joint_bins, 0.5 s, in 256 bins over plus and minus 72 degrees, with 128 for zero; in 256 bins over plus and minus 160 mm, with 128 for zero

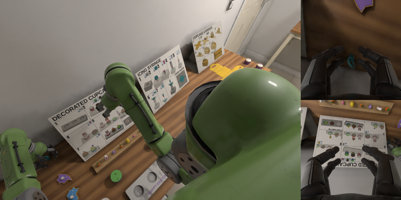R joints -3 -38 85 88 58 -143 -38, 473 -170 297, 42 6 -91, -13 99 0, 56, tips 18 -36 147, 18 36 147, -18 36 147, -18 -36 147. L joints 0 21 36 30 33 -105 -42, 607 199 31, 0 0 -100, -27 96 0, 34, tips 19 25 147, 18 -25 146, -18 -25 146, -18 25 147. Torso joints 828. Base. Camera 90 -51 808, 46 -42 -79, -67 -74 0

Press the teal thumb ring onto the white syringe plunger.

128 128 128 128 128 128 128 114 128 128 128 128 128 128 128 128 128 128 128 128 128 131 124 127 126 132 126 49 128 123 128 128 132 128 128 132 128 128 123 128 128 128 128 128
